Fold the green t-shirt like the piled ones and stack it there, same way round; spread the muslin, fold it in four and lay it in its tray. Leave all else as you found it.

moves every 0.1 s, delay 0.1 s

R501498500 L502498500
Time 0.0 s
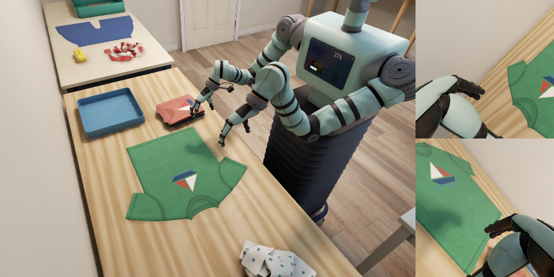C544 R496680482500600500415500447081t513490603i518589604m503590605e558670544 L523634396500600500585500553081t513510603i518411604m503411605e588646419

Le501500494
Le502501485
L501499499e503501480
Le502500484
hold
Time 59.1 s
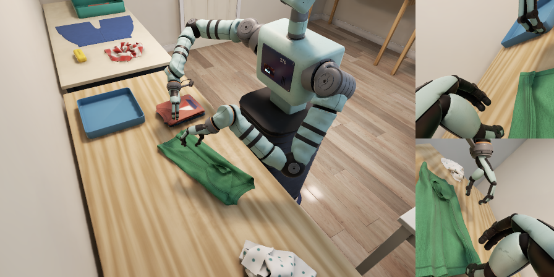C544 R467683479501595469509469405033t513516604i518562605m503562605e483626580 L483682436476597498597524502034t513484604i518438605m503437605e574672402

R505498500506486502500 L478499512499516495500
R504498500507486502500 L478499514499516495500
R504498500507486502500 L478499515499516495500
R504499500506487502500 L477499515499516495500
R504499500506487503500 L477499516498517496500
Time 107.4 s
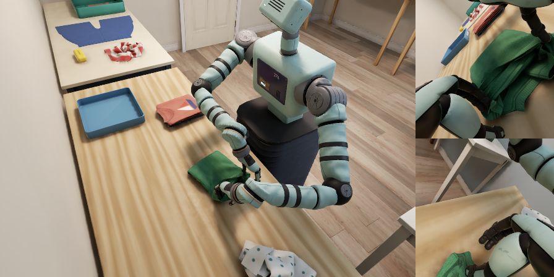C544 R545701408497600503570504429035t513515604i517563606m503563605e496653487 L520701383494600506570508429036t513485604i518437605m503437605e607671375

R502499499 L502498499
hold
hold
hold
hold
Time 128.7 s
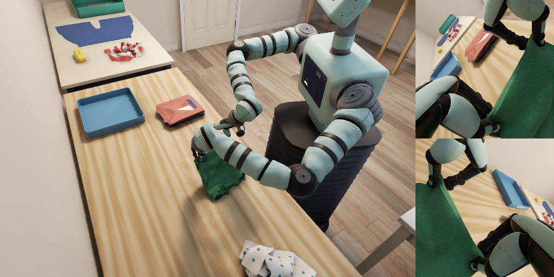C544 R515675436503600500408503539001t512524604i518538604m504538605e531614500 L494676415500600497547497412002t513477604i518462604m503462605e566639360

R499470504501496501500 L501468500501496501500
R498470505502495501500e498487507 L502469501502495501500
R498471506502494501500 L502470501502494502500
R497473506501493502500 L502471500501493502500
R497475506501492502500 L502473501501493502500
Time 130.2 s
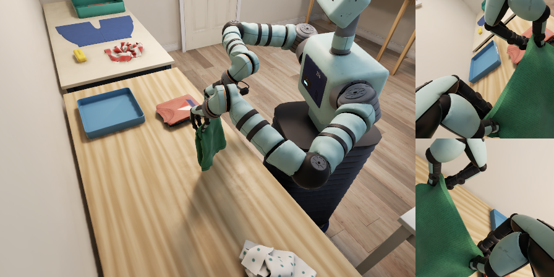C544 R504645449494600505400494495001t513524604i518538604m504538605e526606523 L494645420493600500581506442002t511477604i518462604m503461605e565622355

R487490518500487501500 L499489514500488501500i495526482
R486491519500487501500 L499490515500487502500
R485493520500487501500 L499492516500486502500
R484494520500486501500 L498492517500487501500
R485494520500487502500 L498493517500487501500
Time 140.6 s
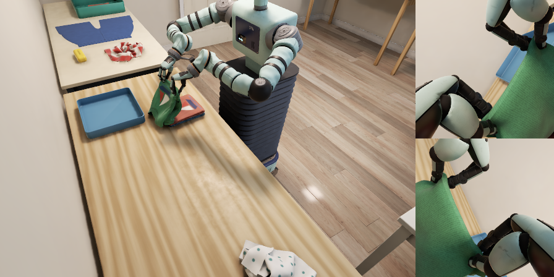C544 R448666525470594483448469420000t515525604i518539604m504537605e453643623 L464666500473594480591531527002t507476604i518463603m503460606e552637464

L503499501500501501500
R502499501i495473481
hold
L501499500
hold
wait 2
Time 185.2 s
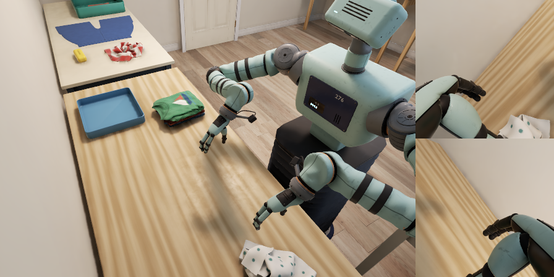C544 R509666415493600495422491438064t513502604i517577606m504581605e511647501 L545660342494600496589507546066t513498605i518420605m503419605e631618312

R505506488501491500500t500506500i500489500m500488500 L498504495503496496500t500495500i500505500m500505500
R505507485501489500500t500505500i500495500m500488500 L497505494504496495500i500504500m500505500
R506509483500487499500t500505500i500496500m500495500 L496507492505495495500t500495500i500504500m500501500
R507510481500486499500i500497500m500496500 L496508490505494494500t501485499i500510500m500504500
R507510480501485500500t500499500i500499500m500499500 L496507490505494493500t500497500i500502500m500501500
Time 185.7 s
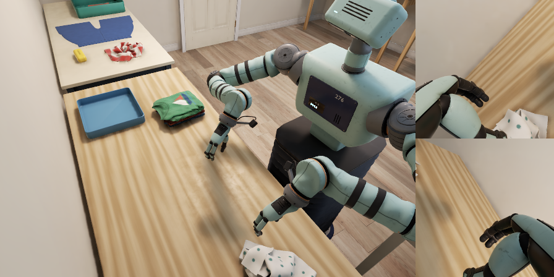C544 R511671407495600495437493423042t513512604i517566605m504566605e512651496 L544664338503600504585495553047t512490605i518431605m503428605e628619312

R507510480501485500500t501510499i500493499m500495499 L496507491506494493500t500504500i500498500m500501500
R508510480500485499500t500501500i500499500m500499500 L496508491506493494500
R507510481500485499500t500510499i500493499m500496500 L496508490505493494500
R507511481501485500500t499498500i500502500m500501500 L496508490505494494500
R507511480501485500500m500501500 L496508490505494494500
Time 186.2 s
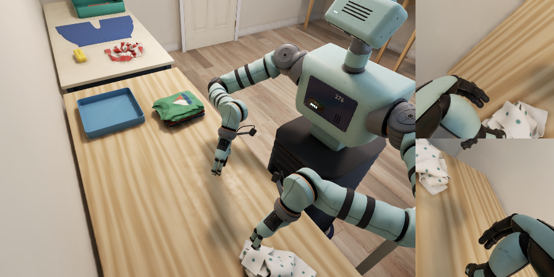C544 R515677396497600496461496408030t513519604i517560605m504562605e513654489 L541670333515598516576478562047t513490605i518431605m503430605e623620313

R507510480500485499500 L496508491505494493500
R507510480500485499500 L496508491505494493500
R507510480501485500500 L496508491506494494500
R507510480501485500500 L496508490506494494500
R508510481500485499500 L496508490505494494500
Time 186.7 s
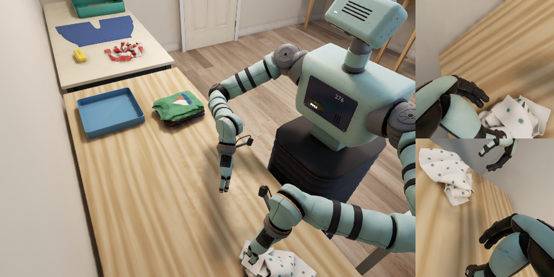C544 R519684384498600498490498401036t512515604i517564605m504564605e514655479 L539675327524592530564462566048t513491605i518431605m503430605e617622315

R507510481500486499500 L496508491505494494500
R506509483501487500500 L496508492504494494500
R506508485501488500500 L497506493504495495500
R505505488500491500500 L498504495503496496500
R504504491500493500500 L499503496502497497500
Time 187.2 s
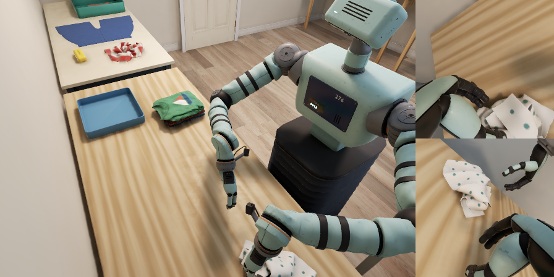C544 R522690374500600500515500401036t512515604i517564605m504564605e516655469 L537680323530586542552448568048t513491605i518431605m503430605e611624318

R503502494500495500500 L500501498501498498500
R502500497500497500500 L500500499501499499500
hold
R501499501
hold
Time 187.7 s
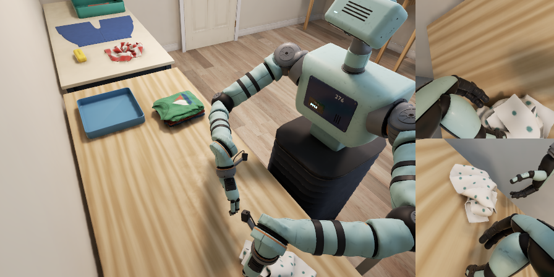C544 R523691371500600500522500402036t512515604i517564605m504564605e517655466 L537681321532584544549445568048t513491605i518431605m503430605e609624319

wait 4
R500498502
hold
hold
hold
L501501501
L501504501
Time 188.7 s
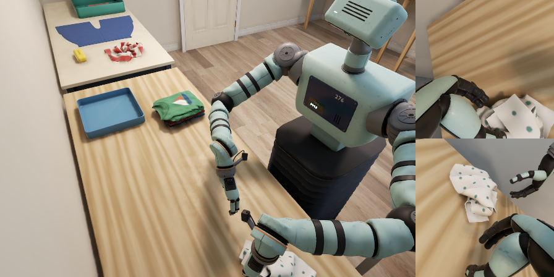C544 R523691372500600500522500402036t512515604i517564605m504564605e517655467 L537681321532584544549445568048t513491605i518431605m503430605e609624319

L501508501
L501512502
L501515502499499500500
L501516502
L501516502
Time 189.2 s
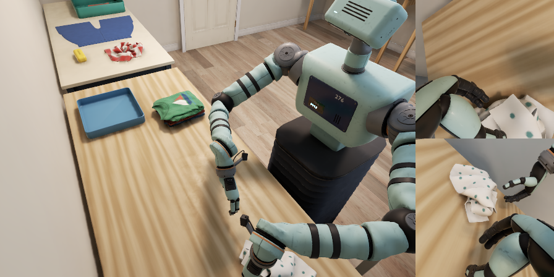C544 R523691372500600500522500402036t512515604i517564605m504564605e517655467 L537689322532584544548446569048t513491605i518431605m503430605e609628319

L502515503
L504514505
L505511506
L504507505
L503504504
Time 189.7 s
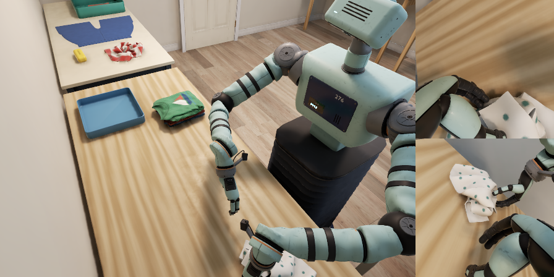C544 R523691372500600500522500402036t512515604i517564605m504564605e517655467 L538697323532584544548446569048t513491605i518431605m503430605e610632320

hold
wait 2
Lt500495500i500505500m500505500
hold
Lt500495500i500505500m500505500
Lt500496500i500505500m500505500
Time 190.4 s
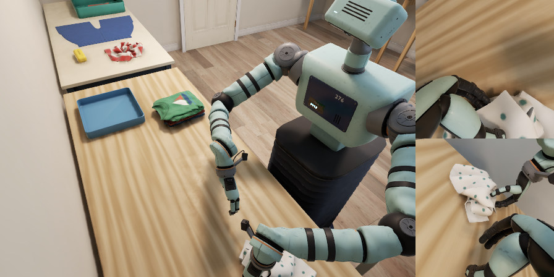C544 R523691372500600500522500402036t512515604i517564605m504564605e517655467 L538697324531584544548446569040t513487605i518435605m503434605e610633320

Lt500496500i500505500m500505500
Lt500496500i500505500m500505500
Lt500496500i500505500m500505500
Lt500496500i500505500m500505500
Lt500495500i500505500m500505500
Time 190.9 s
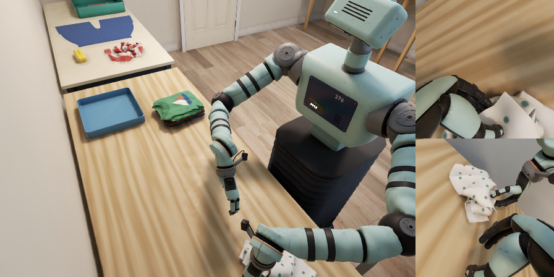C544 R523691372500600500522500402036t512515604i517564605m504564605e517655467 L538697324531584544548446569027t513482605i518442605m504441605e610633320

Lt500495500i500505500m500505500
Lt500495500i500505500m500505500
Lt500495500i500505500m500505500
Lt500495500i500505500m500505500
Lt500495500i500505500m500505500
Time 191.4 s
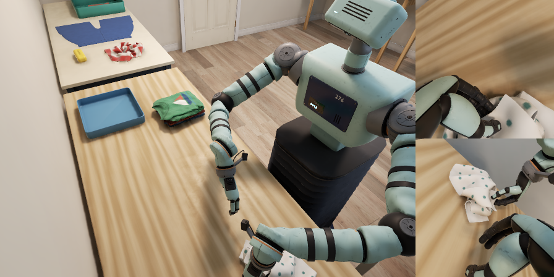C544 R523691372500600500522500402036t512515604i517564605m504564605e517655467 L538697324531584544548446569013t513475605i517450605m504449605e610633320

Lt500495500i500506500m500505500
Lt500495500i500506500m500505500
Lt500495500i500506499m500505500
Lt500494500i500507498m500505500
Lt500493499m500506499
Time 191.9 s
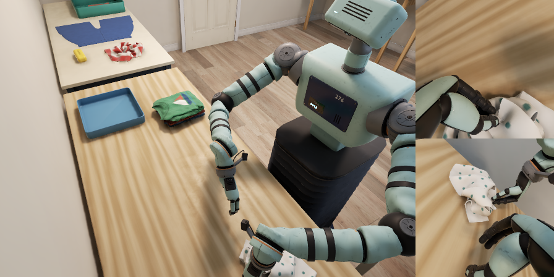C544 R523691372500600500522500402036t512515604i517564605m504564605e517655467 L538697324531584544548446569000t513469605i518456606m504456606e610633320

Lt500494499i500503499m500503499
Lt502480492i498513494m500507496
Lt504465481i497523488m501511493
Lt507457470i497531481m502515490
hold
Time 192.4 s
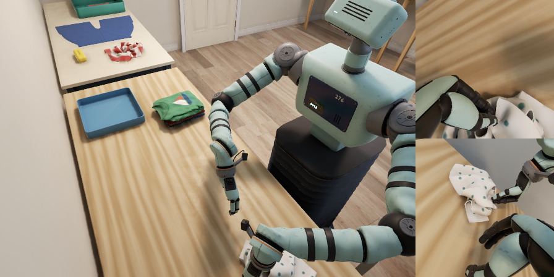C544 R523691372500600500522500402036t512515604i517564605m504564605e517655467 L538697324531584544548446569000t513467605i517457606m503459605e610633320

Lt507458471m502514491
hold
hold
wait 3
L502496501499501501500
L502492500498501502500
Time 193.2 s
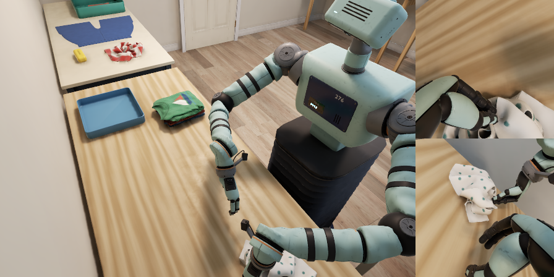C544 R523691372500600500522500402036t512515604i517564605m504564605e517655467 L539697324531584543549447569000t514466605i518456606m503461604e611632320

L503486500496502503500
L505480500495503504500
L507475499493505505500
L508473498492506507500
L509474498492506507500
